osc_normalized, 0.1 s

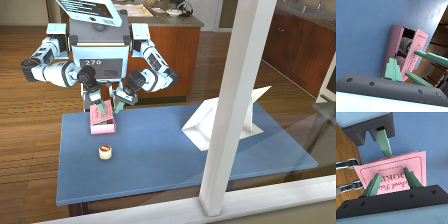R 555 -13 91, 0 34 -94, 100 1 0, 64. L 554 55 75, 1 -50 -87, 1 -87 50, 0. Base. Camera 1836 -43 882, -81 24 -53, 23 97 8

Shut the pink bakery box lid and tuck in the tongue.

[0.000, 0.000, 0.000, 0.000, 0.000, 0.000, -0.16, -0.003, -0.008, -0.006, 0.000, 0.000, 0.000, 0.97, 0.000, 0.000, 0.000]
